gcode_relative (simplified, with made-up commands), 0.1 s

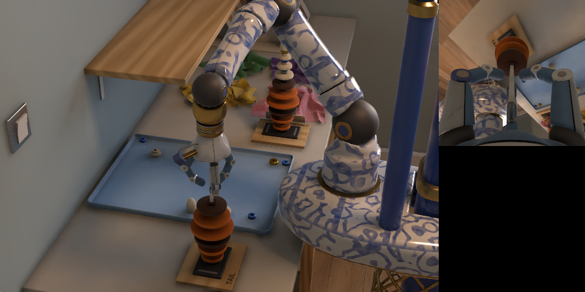R 342 257 242, 0 0 -100, 50 -86 0, 28, tips 0 -22 133, 19 11 132, -19 11 133. Base. Camera -99 1492 1184, 27 -80 -54, -95 -32 -1

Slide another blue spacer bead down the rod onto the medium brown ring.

G91 G1 X-0.8 Y0.6 Z8.7 A0.0 B0.0 C0.0 S34.8
M100 (thumb) 0.0 -5.2 -0.3
M100 (index) 5.7 3.5 1.0
M100 (middle) -4.6 2.7 -0.2
